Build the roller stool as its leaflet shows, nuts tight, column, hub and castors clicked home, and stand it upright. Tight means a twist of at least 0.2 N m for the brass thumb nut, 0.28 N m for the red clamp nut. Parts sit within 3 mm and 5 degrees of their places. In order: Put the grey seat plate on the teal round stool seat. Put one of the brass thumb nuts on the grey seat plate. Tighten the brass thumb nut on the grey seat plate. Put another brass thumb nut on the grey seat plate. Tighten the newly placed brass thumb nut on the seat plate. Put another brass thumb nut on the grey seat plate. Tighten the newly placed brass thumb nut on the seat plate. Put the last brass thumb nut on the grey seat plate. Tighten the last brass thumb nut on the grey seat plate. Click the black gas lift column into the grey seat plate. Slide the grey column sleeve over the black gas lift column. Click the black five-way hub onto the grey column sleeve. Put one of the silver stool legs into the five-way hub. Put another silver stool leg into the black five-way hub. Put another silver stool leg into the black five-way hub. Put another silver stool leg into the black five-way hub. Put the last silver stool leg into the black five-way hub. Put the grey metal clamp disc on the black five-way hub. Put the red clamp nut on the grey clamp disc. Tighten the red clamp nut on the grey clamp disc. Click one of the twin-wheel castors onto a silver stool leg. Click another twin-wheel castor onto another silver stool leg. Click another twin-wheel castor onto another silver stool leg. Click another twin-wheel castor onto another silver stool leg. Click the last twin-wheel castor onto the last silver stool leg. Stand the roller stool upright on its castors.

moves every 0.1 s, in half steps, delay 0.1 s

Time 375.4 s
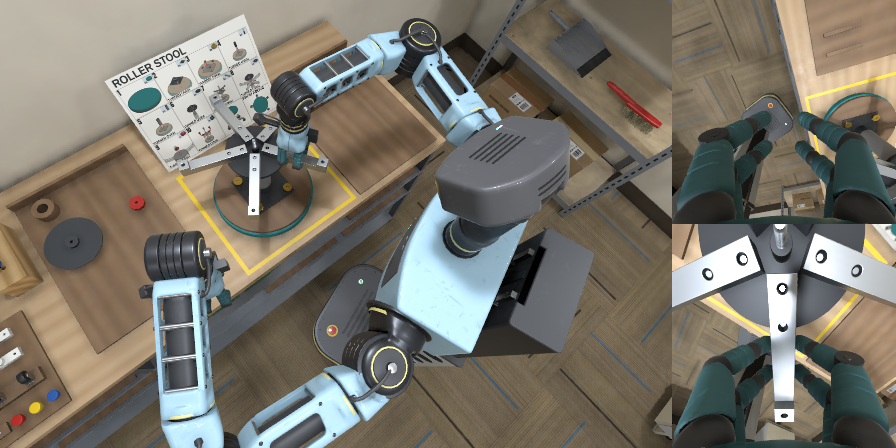C569 R493703370500600500527500596017t518482630i519516631m481516631r481483631e558654411 L457684286501600501463500593026t518521631i519479631m481479631r481521631e474652215

R504514499
R504512499
R504512499
R504512500
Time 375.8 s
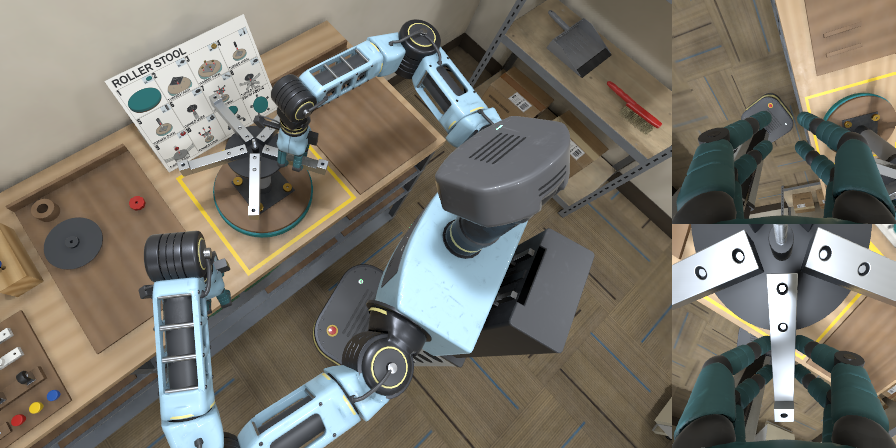C569 R493705370499600500527500596017t519483630i519516630m481516631r481483631e558655411 L457684286501600501463500593026t518521631i519479631m481479631r481521631e474652215

R503498501
hold
hold
hold
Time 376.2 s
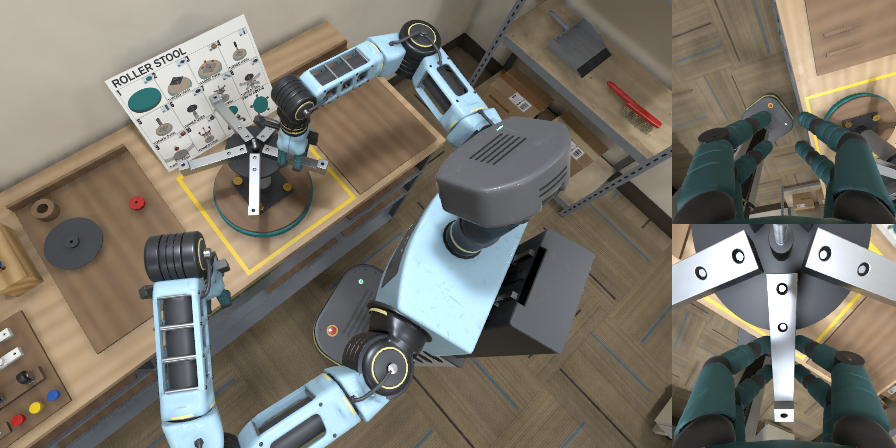C569 R493704370499600500527500596017t519482630i519516630m481516631r481483631e558655411 L457685286501600501463500593026t518521631i519479631m481479631r481521631e474652215

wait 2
R504500499t500511496i500482492m500480491r500520491
Rt500502500i500497499m500496499r500504499
Rt500498500i500502500m500502500r500498500
Rt500496500i500503500m500503500r500496500
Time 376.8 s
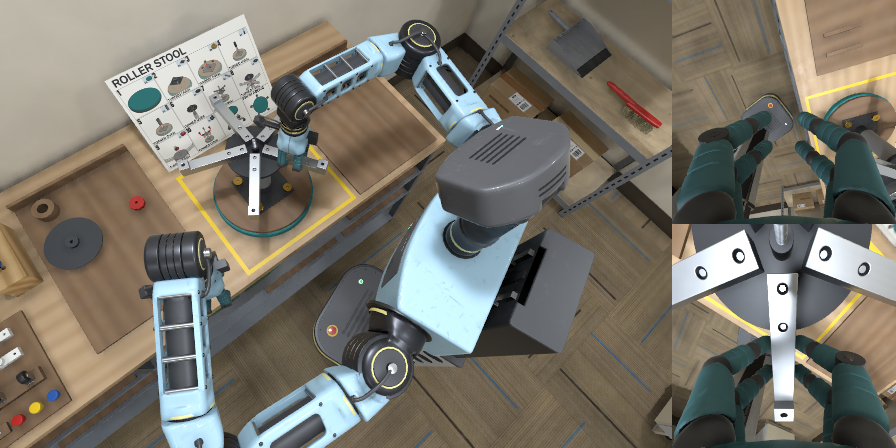C569 R493704370499600500527500596021t519481630i519518631m481518631r481481631e558655411 L457684286501600501463500593026t518521631i519479631m481479631r481521631e474652215

Rt500493500i500507500m500508500r500493500
Rt500493501i500508500m500509500r500493500
Rt500496501m500506500r500495500
Rr500498500
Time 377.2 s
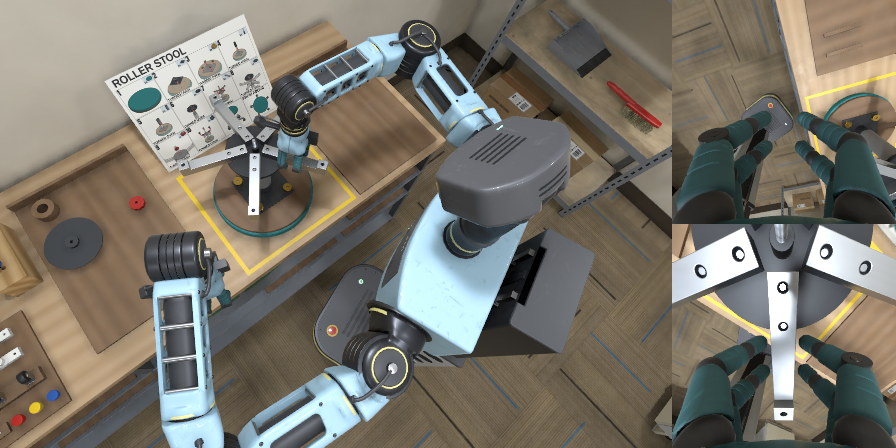C569 R493705370500600500527500596034t519474631i519524631m481525631r481475631e558655411 L457684286501600501463500593026t518521631i519479631m481479631r481521631e474652215

Ri500501500
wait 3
Lt500501501i500498501m500498501r500502501
Lt500510503i500489503m500489503r500511503
Lt500524504i500474504m500474504r500526504
Lt500535501i500466501m500466501r500536501
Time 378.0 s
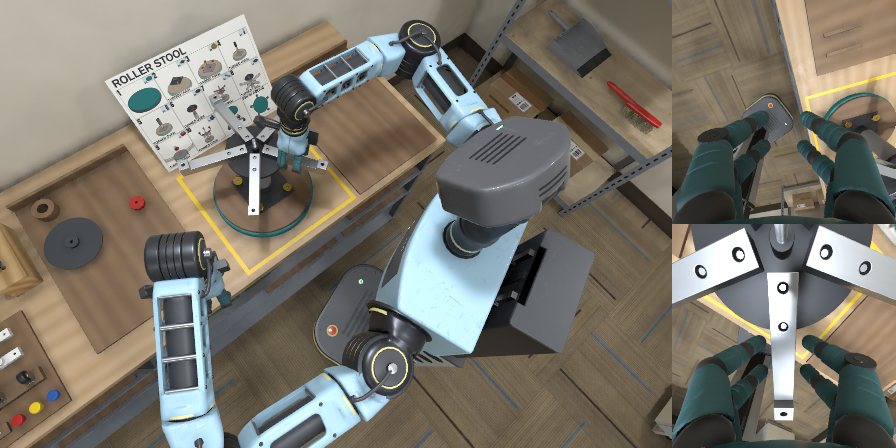C569 R493705370500600500527500596036t519474631i519526631m481526631r481474631e558655411 L457684286501600501463500593037t518527633i519474633m481474633r481526633e474652215

Lt500534497i500466498m500465497r500536497
Li500476496m500476496r500524496
Li500486497
hold
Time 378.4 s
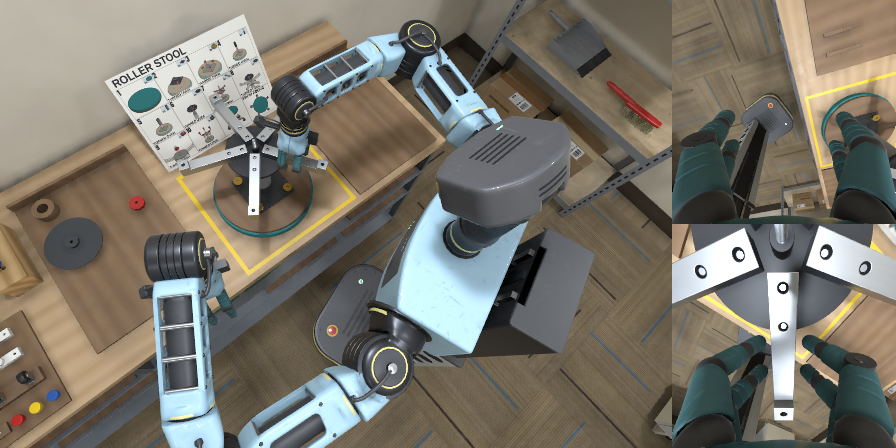C569 R493705370500600500527500596036t519474631i519526631m481526631r481474631e558655411 L457684286501600501463500593112t518565631i519437632m481436632r481564632e474652215

hold
R503486501
R505472502 Lm500499500
R516456513500504500500
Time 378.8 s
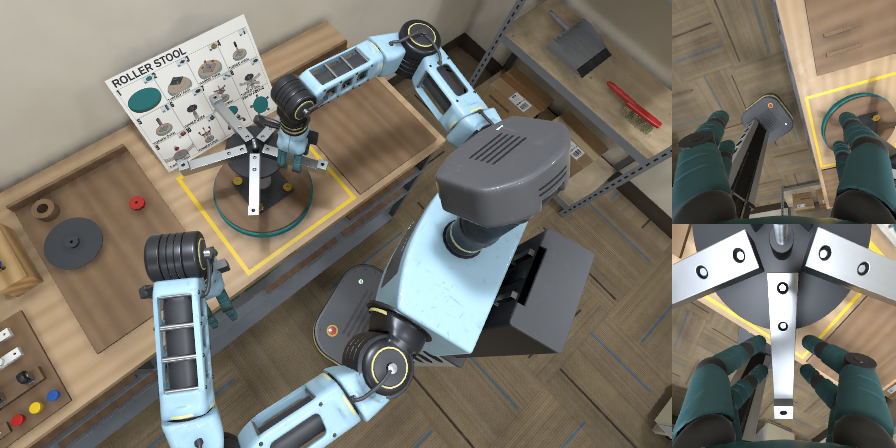C569 R493703370500600500527500596036t519474631i519526631m481526631r481474631e558655411 L457684286501600501463500593112t518565631i519434631m481435631r481566631e474652215

R533446530502510499500
R558442554502518499500
R579446574500526500500
R594450590499532498500
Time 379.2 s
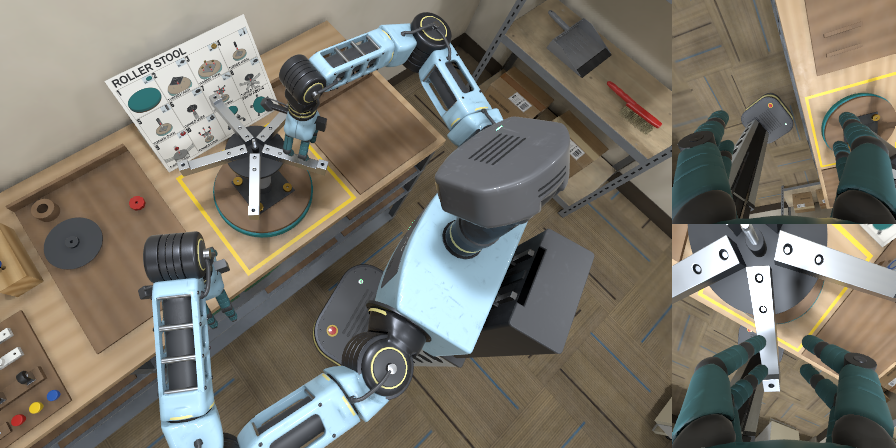C569 R501694378499600501535500594036t519474631i519526631m481526631r481474631e567652415 L457685286501600501463500593112t518565631i519434631m481434631r481566631e474652215

R601452598499534498500
R604456599501536497500
R602460595501534497500
R588472581501530497500
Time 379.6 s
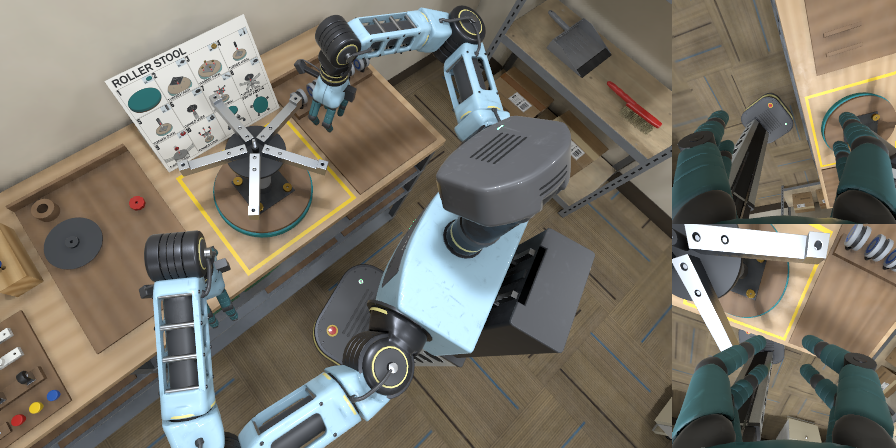C569 R517686394499600500553500585036t519474631i519526631m481526631r481474631e587652420 L457684286501600501463500593112t518565631i519434631m481434631r481566631e474652215

R567484562501522497500
R541494538501514497500
hold
hold
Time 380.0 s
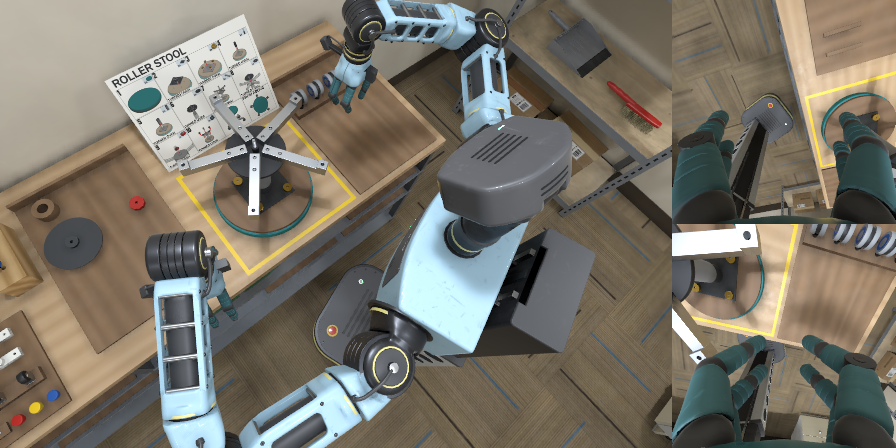C569 R525684402500600500561500579036t519474631i519526631m481526631r481474631e596653420 L458684286501600501463500593112t518565631i519434631m481434631r481566631e474652215

hold
hold
R504498499
hold
hold
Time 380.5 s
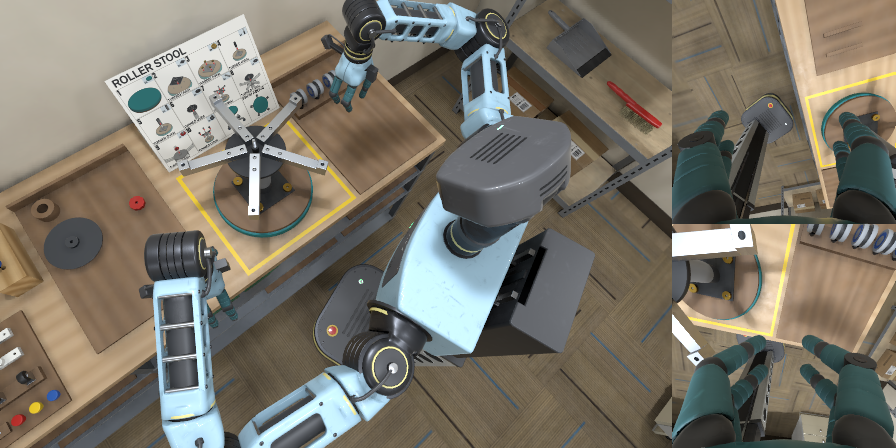C569 R526684402500600501562499579036t519474631i519526631m481526631r481474631e596653420 L457684286501600501463500593112t518565631i519434631m481434631r481566631e474652215

B499502496
B498507488
B497512480
B496517472
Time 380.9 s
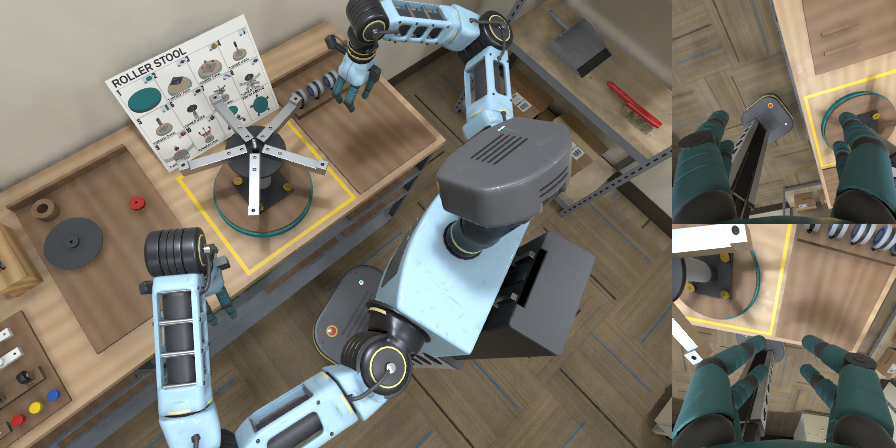C569 R528685402500600500564499577036t519474631i519526631m481526631r481474631e598653418 L457684288500600500465500594112t518565631i519434631m481434631r481566631e472652215

B495522464
B495526457
B494530450
B493533444
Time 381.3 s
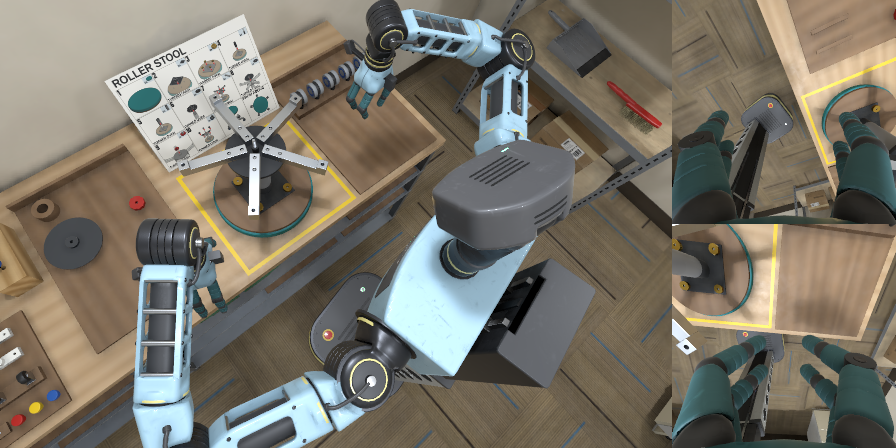C569 R539684396500600501574499568036t519474631i519526631m481526631r481474631e611653402 L453684293501600500478500598112t518565631i519434631m481434631r481566631e457652219

B492537438
B492540433
B492543428
B491545424
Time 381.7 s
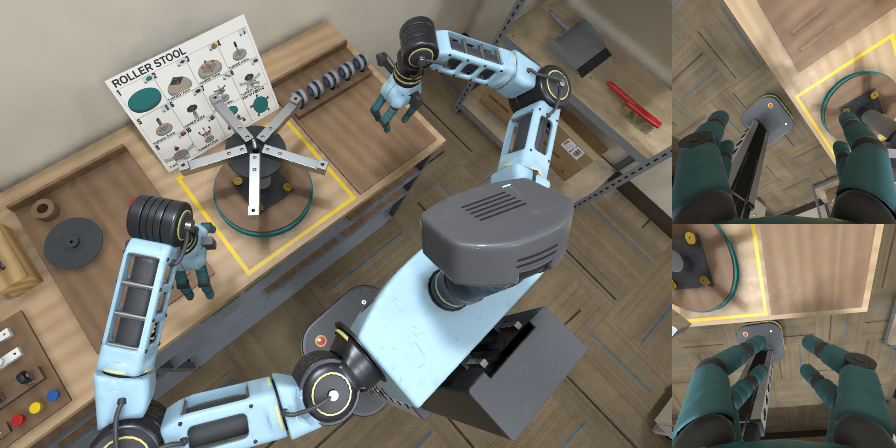C569 R552684387500600500584499554036t519474631i519526631m481526631r481474631e623653384 L450684300501600500496500600112t518565631i519434631m481434631r481566631e443652226

B491547421
B491548420
B491549419
B491549418
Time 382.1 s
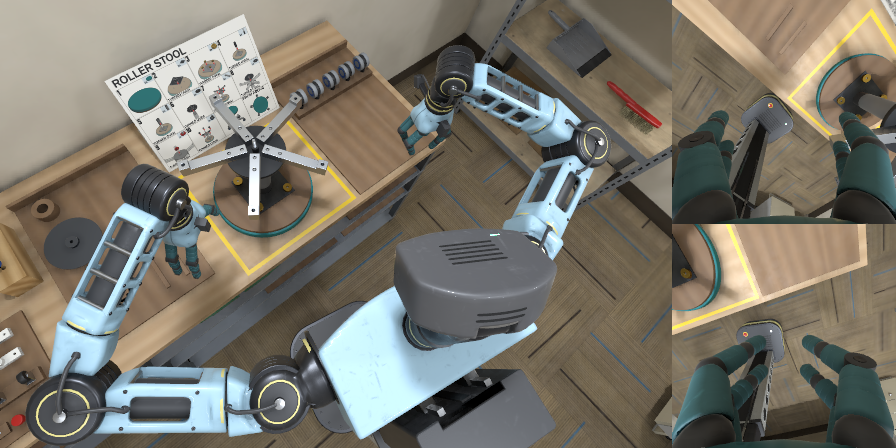C569 R569684368501600500596499529036t519474631i519526631m481526631r481474631e637653342 L446684312501600500523500597112t518565631i519434631m481434631r481566631e418652245

B491549419
B491548421
B491546423
B491544425
